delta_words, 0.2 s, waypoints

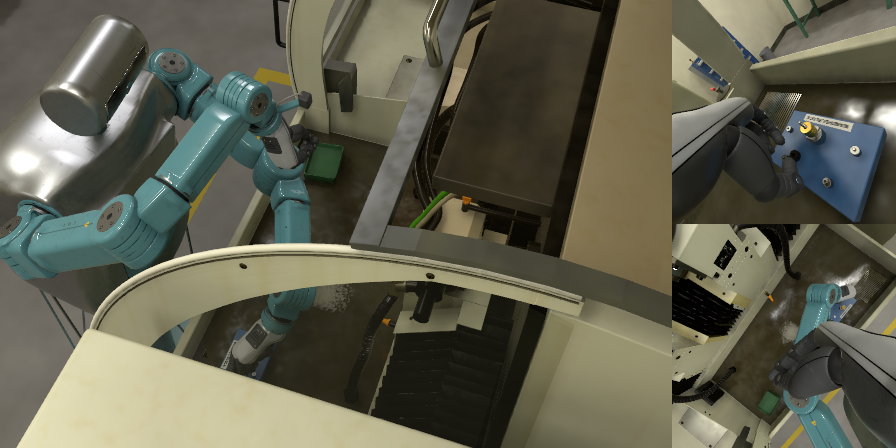R -46 1196 1109, 48 50 72, -6 84 -54, 0, tips 15 48 122, 23 49 125, 8 49 124. L -169 1632 881, 0 100 0, 76 0 65, 12, tips 17 -28 106, 18 -66 108, 6 -43 74. Base. Camera 1666, 0 79 61, 100 0 0

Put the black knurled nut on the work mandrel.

R right 0 open 1t504526484i496479488m498490494 L left 1 down 8 open 1t500500500i500500500m500500500
